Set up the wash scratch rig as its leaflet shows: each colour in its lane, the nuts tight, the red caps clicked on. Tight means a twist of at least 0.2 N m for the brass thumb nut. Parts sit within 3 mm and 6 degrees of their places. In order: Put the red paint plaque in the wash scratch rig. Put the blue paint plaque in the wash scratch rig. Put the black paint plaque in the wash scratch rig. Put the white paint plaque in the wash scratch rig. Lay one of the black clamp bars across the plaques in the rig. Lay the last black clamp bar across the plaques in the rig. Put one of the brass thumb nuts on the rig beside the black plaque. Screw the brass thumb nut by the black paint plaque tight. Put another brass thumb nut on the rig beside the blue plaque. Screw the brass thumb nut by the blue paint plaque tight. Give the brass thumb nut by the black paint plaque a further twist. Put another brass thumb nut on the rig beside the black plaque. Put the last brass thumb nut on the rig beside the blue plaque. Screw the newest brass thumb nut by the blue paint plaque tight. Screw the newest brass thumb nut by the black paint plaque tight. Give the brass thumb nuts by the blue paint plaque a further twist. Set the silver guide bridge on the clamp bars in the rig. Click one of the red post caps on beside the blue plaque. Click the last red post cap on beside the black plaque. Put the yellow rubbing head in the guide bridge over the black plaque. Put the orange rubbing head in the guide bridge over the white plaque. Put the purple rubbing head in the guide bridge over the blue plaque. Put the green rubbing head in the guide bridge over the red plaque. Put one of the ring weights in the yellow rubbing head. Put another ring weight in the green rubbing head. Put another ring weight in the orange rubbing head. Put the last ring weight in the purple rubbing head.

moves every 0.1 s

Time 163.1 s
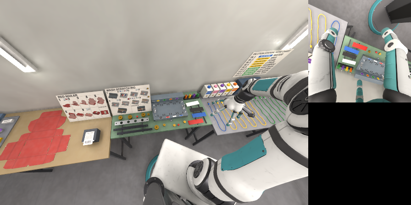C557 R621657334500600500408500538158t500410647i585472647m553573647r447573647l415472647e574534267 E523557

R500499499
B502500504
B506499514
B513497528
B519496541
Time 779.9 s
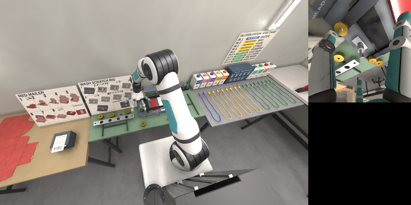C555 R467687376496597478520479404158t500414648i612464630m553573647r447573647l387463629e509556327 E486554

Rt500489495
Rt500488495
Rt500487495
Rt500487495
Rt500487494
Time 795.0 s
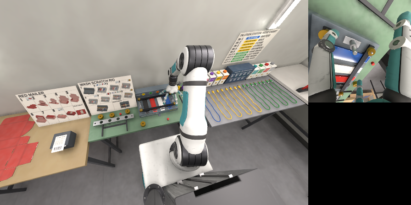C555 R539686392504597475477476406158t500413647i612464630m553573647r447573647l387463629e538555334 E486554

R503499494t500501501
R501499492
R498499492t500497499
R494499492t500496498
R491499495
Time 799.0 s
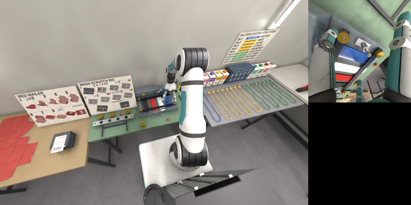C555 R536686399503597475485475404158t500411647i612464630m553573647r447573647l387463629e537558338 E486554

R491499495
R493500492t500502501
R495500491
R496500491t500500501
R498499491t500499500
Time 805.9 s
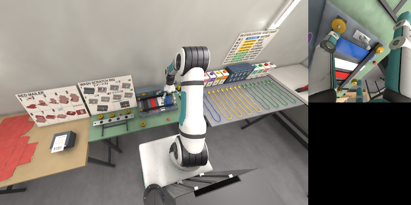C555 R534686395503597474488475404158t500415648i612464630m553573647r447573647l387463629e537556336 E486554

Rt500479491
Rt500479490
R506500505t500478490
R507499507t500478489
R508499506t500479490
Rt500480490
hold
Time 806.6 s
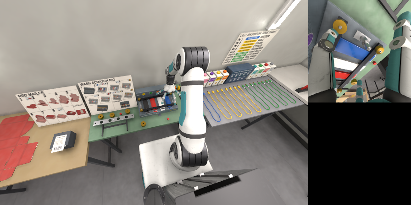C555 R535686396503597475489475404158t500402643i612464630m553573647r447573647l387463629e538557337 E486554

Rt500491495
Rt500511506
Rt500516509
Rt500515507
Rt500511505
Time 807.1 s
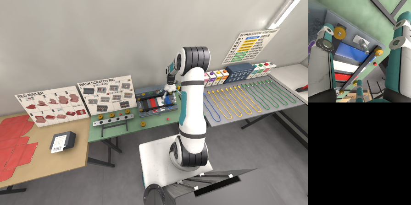C555 R536686396503597475485476404158t500401643i612464630m553573647r447573647l387463629e537557336 E486554

Rt500512505
Rt500512505
R500499497t500513505
Rt500514505
Rt500516505
Rt500516506
Rt500517506
Rt500517506
Rt500518506
Rt500519506
Rt500519506
Rt500520506
Rt500521506
Rt500521506
Rt500522506
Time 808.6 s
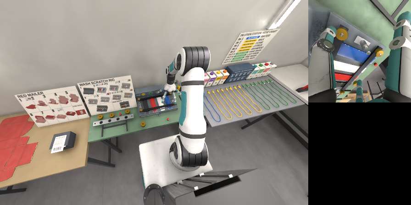C555 R536686397503597476485477404158t500407645i612464630m553573647r447573647l387463629e537557335 E486554

R499500496
R498501498t500522506
R499502499
R499502500
R501502498t500514503
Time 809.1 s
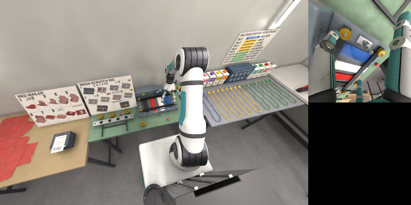C555 R534686398503597476486477404158t500417649i612464630m553573647r447573647l387463629e537558337 E486554

R502502495t500511503
R504502492t500508502
R506502491t500507502
R508501491t500506502
R509501490t500507502
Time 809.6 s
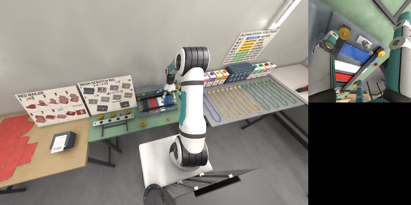C555 R535686397503597477487477403158t500413648i612464630m553573647r447573647l387463629e537557336 E486554

Rt500508502
Rt500509502
hold
hold
R508500495
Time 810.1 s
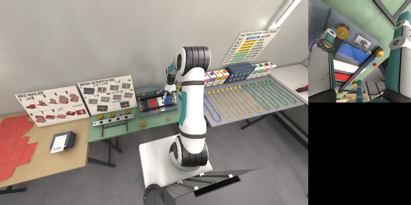C555 R536686396503597476489477403158t500409646i612464630m553573647r447573647l387463629e538556335 E486554

R510500495t500512504
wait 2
Rt500514505
Rt500515505
Rt500516505
hold
R507501494t500517506
R508501493
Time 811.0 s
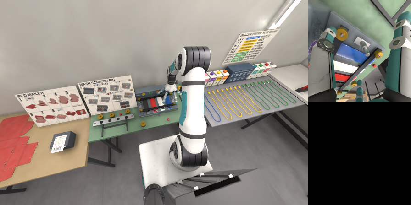C555 R537686396503597477490477403158t500408646i612464630m553573647r447573647l387463629e539556335 E486554

R510501493t500517506
Rt500518506
hold
R504501492t500520506
Rt500521506
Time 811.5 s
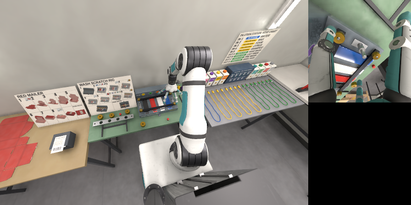C555 R539686396503597477488478403158t500405645i612464630m553573647r447573647l387463629e538556335 E486554

Rt500522507
hold
Rt500523507
hold
Rt500524507
hold
Rt500525507
R500501493
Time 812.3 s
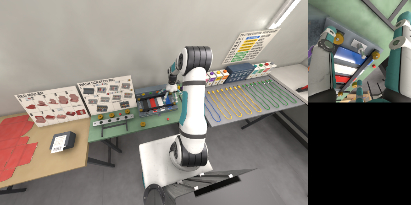C555 R539686396503597477485478404158t500406645i612464630m553573647r447573647l387463629e538556335 E486554

R500501496t500526507
R500501500t500526507
R499501503
R497501504
R494501501t500518504
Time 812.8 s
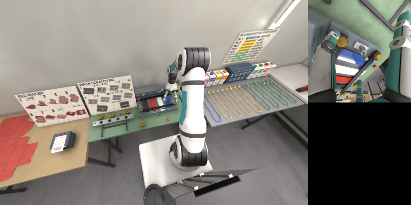C555 R539686399503597476485477404158t500416649i612464630m553573647r447573647l387463629e538558337 E486554

R490501498t500514503
R487501495t500511502
R487500492t500509502
R490499490t500507501
R494499489t500504501
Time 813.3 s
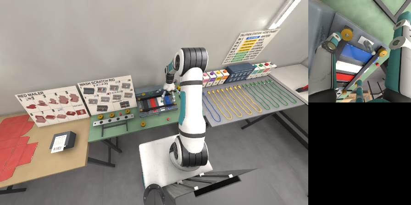C555 R534686399503597476485476404155t500423651i612464630m553573647r447573647l387463629e536558337 E486554

R500500491t500499499
R504500494t500494499
R507500494t500491497
R509500494t500490497
R510500495t500490497
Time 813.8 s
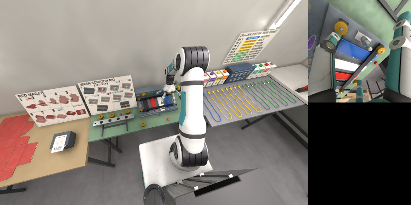C555 R534686395503597475487476404158t500418649i612464630m553573647r447573647l387463629e537556336 E486554

R512501497t500490497
R513501497t500490496
R514502497t500490496
Rt500490496
hold
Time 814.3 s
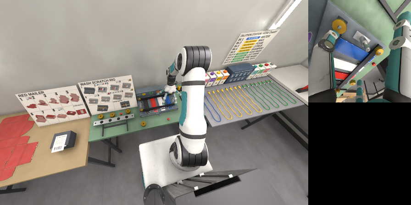C555 R536686394502597476492476403158t500414647i612464630m553573647r447573647l387463629e539556335 E486554

hold
hold
R509500502
R507499503
R505499503
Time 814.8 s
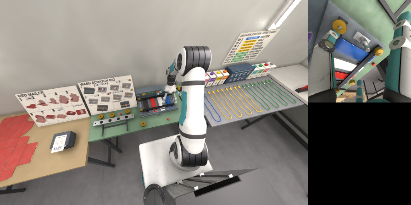C555 R536686395502597475493476403158t500415648i612464630m553573647r447573647l387463629e538556336 E486554

R504499503
R504499503
hold
R505499504t500489496
R506500505
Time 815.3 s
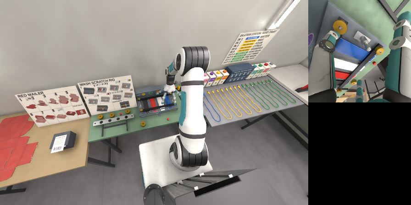C555 R534686395502597474490475404158t500416648i612464630m553573647r447573647l387463629e537557336 E486554

hold
Rt500487495
Rt500486495
hold
Rt500485494
R506499503
Rt500484494
R505499504t500484494
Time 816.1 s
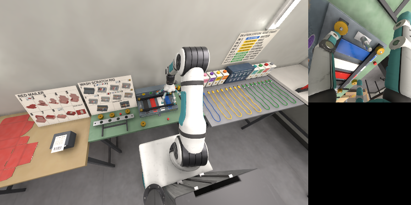C555 R534686396502597474489475404158t500417648i612464630m553573647r447573647l387463629e537557337 E486554

hold
R504500504t500484494
hold
Rt500484493
hold
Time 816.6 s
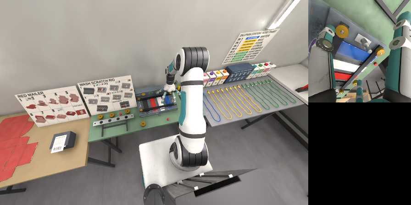C555 R535686397503597475487475404158t500402643i612464630m553573647r447573647l387463629e537557337 E486554

Rt500504502
Rt500509504
Rt500509504
Rt500507503
R501499498t500507503
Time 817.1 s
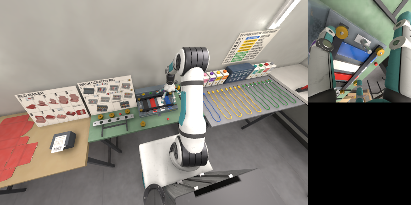C555 R535686397503597475485476404158t500406645i612464630m553573647r447573647l387463629e537557336 E486554

R502499497t500507503
R503500496t500507503
R503500496t500508504
Rt500509504
R503500497t500510504
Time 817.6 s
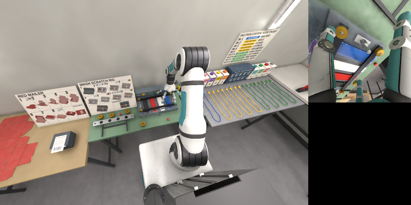C555 R535686396503597476486476404158t500406645i612464630m553573647r447573647l387463629e537557336 E486554

R504500497t500511504
Rt500511504
Rt500512504
Rt500512504
Rt500513504
Rt500513504
Rt500513504
Rt500513504
R504500495t500514504
R505500495
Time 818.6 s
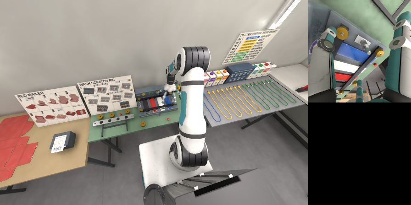C555 R536686397503597476487477404158t500408646i612464630m553573647r447573647l387463629e537557336 E486554

hold
R505500494t500515505
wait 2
R504500495t500516505
Rt500517505
hold
Rt500518505
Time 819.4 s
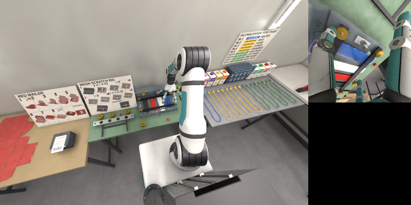C555 R536686396503597476488477403158t500408646i612464630m553573647r447573647l387463629e538557335 E486554

R505500495
R505500496
Rt500518505
hold
R504501496
hold
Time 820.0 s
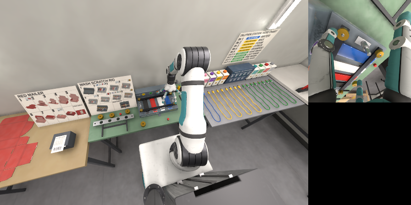C555 R536686397503597476488477403158t500411647i612464630m553573647r447573647l387463629e538557336 E486554

Rt500517505
hold
Rt500516505
hold
R505501494
R505501495t500515504
hold
R505501496t500514504
R505500496
R505500496
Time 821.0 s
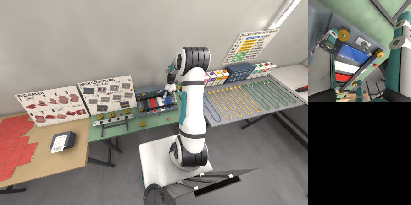C555 R536686398503597476488477403158t500412648i612464630m553573647r447573647l387463629e538557336 E486554

Rt500512503
hold
Rt500511503
Rt500510503
hold
R506501495t500509503
hold
Rt500509503
R506501496
Rt500509503
R506501496
Rt500508502
hold
Rt500507502
hold
R506501496
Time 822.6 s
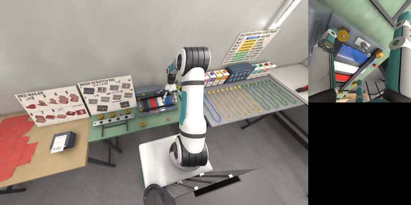C555 R537686398503597476489477403158t500410647i612464630m553573647r447573647l387463629e538557336 E486554

hold
R506501495
R504501495
R504501495
R504501495
Rt500511504
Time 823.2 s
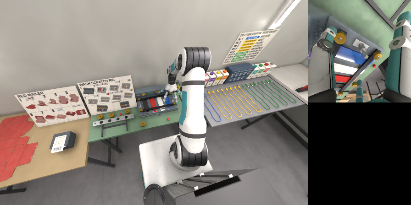C555 R538687397503597476487477404158t500408646i612464630m553573647r447573647l387463629e538557336 E486554

R503501495
Rt500512505
hold
Rt500513505
R503501494
Rt500514504
R503500493
R503500493
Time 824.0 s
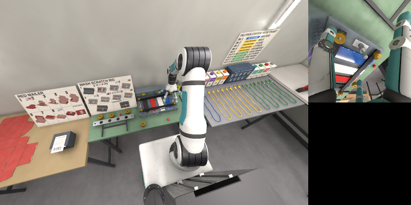C555 R538687397503597477487477404158t500407645i612464630m553573647r447573647l387463629e539557336 E486554

R503500493t500515505
R503500493t500516506
R503500493t500517506
R502500493t500518506
Rt500519506
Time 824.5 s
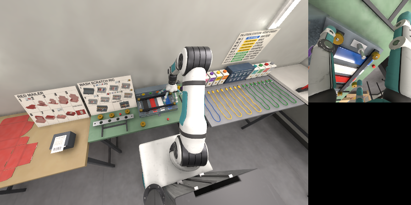C555 R539686396503597476486477404158t500405645i612464630m553573647r447573647l387463629e539557335 E486554

Rt500520506
hold
R500500495t500521507
R501500497
R501500499t500521506
R501500499
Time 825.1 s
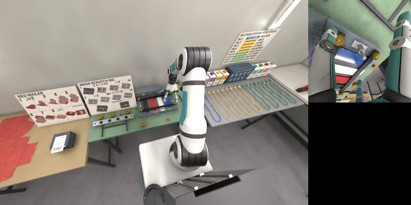C555 R539686398503597476485477404158t500410647i612464630m553573647r447573647l387463629e539557336 E486554

R500500500t500518505
R500500501
R498500501t500514504
R496500501t500511503
R494500501t500509502
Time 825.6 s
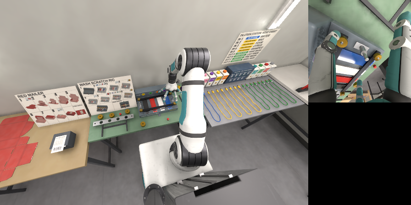C555 R539686400503597476485476404158t500416649i612464630m553573647r447573647l387463629e538559338 E486554

R492500499t500507501
R490500497t500505501
R490500495t500503501
R491500494t500502500
R492500494t500501500
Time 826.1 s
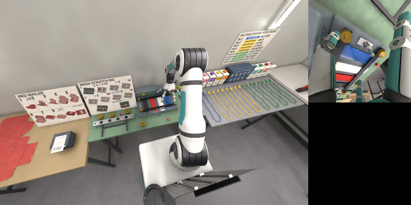C555 R534687399503597475485476404158t500417649i612464630m553573647r447573647l387463629e537559338 E486554

R494500494t500499499
R496499494t500497499
R498499494t500494498
R500499496t500494498
R503499498
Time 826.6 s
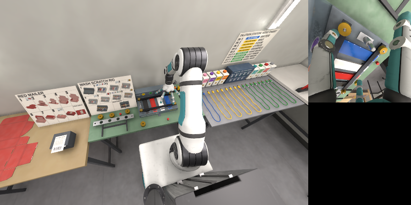C555 R532687397503597475485476404158t500412647i612464630m553573647r447573647l387463629e536558337 E486554

R504499499
R504499498t500499500
R505499498
R506499498
R506499498
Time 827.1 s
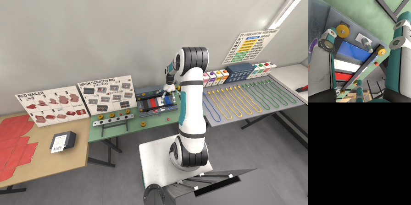C555 R534686397503597475486476404158t500409646i612464630m553573647r447573647l387463629e537557337 E486554

R507500498
R508500498
R508500498t500503501
R508500497
R507500496t500506502
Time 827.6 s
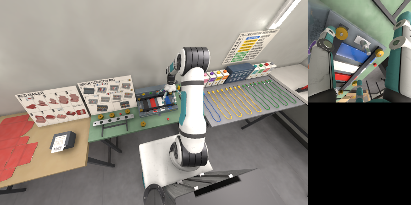C555 R536687397503597475487476404158t500406645i612464630m553573647r447573647l387463629e538557336 E486554

Rt500507503
Rt500508504
Rt500510504
Rt500511504
Rt500512504
Rt500512504
Rt500513505
Rt500513505
Rt500514505
R504500496t500514505
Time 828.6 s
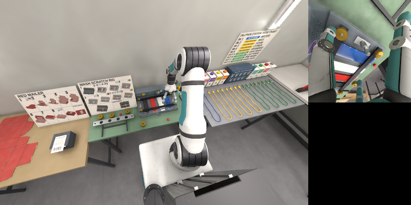C555 R536686397503597476489476403158t500407646i612464630m553573647r447573647l387463629e538557336 E486554

R502500498t500515505
R501499500
R500500502t500515504
R498500502
R496499501
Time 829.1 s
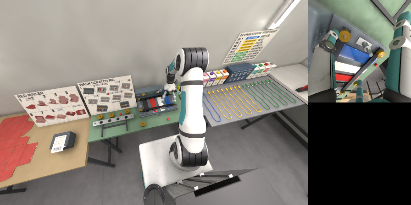C555 R535686399503597475486476404158t500415648i612464630m553573647r447573647l387463629e537558337 E486554

R494499499t500508502
R494499496t500505501
R494499494t500502501
R495499493t500498500
R496499493t500493498
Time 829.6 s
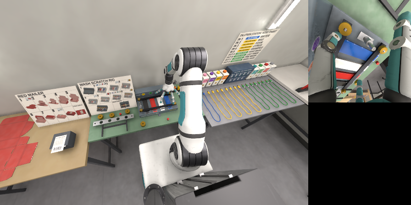C555 R532686397503597475485476404158t500419649i612464630m553573647r447573647l387463629e535558337 E486554

R497499493t500491497
R499499492
R501498492
R503498494
R505500496t500499500
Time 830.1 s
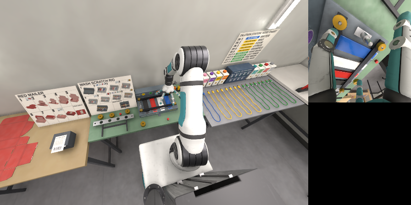C555 R532686394503597475485476404158t500411647i612464630m553573647r447573647l387463629e535556335 E486554

R507500499
R507499500
R508499501
R510500501
R511500502
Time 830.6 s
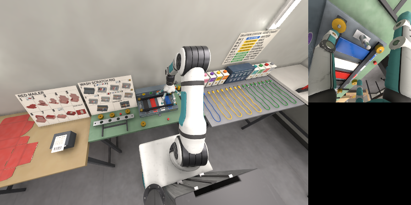C555 R534686394503597475488475404158t500413648i612464630m553573647r447573647l387463629e537556335 E486554

R513500503t500496498
R514501503
R516502502t500492497
R516502501t500490496
R517502501t500488496
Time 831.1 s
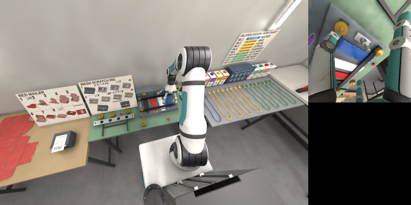C555 R537686396502597476494476403158t500417649i612464630m553573647r447573647l387463629e539556336 E486554

R516501502t500486495
Rt500485495
Rt500483494
R516502501t500482493
Rt500480492
R516502502t500479491
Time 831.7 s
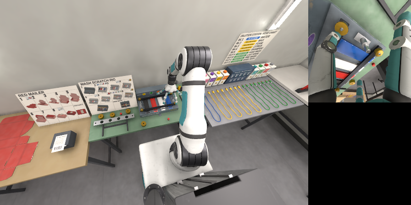C555 R537686396501597476494476403158t500417649i612464630m553573647r447573647l387463629e540556336 E486554

R516501503t500478490
R516501504t500477489
R516500505t500475488
R515500505t500475488
Rt500475488
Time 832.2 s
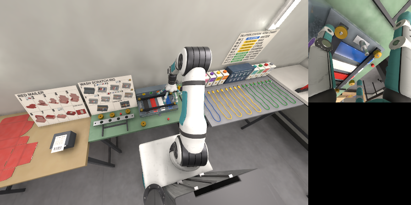C555 R539686397502597475493475403158t500397640i612464630m553573647r447573647l387463629e539557336 E486554

R510499502t500490494
R499498499t500511506
Rt500517509
Rt500515508
Rt500508504
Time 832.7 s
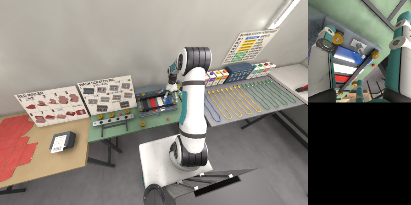C555 R539686397503597475485476404158t500405644i612464630m553573647r447573647l387463629e539557336 E486554

Rt500507503
Rt500507503
Rt500508503
Rt500509503
hold
Rt500510504
Rt500510504
R499500499t500511504
R498501501t500511504
